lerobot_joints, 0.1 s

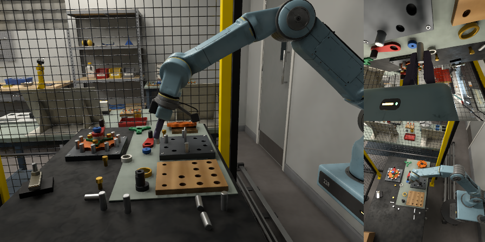R joints 7 41 4 77 -14 48 -16, 723 -47 76, 34 0 -94, -1 100 0, 13. Torso joints 588. Base. Camera 685 692 318, -5 -96 -27, -100 6 -3
{"j1.pos": 6.8, "j2.pos": 41.2, "j3.pos": 4.0, "j4.pos": 77.5, "j5.pos": -14.2, "j6.pos": 48.3, "j7.pos": -16.4, "grip.pos": 17, "t1.pos": 588.5, "forward.pos": 0.0, "left.pos": 0.0, "turn_left.pos": 0.0}

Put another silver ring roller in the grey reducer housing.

{"j1.pos": 9.6, "j2.pos": 39.1, "j3.pos": 4.8, "j4.pos": 82.0, "j5.pos": -13.1, "j6.pos": 45.7, "j7.pos": -18.0, "grip.pos": 0, "t1.pos": 588.4, "forward.pos": 0.0, "left.pos": 0.0, "turn_left.pos": 0.0}
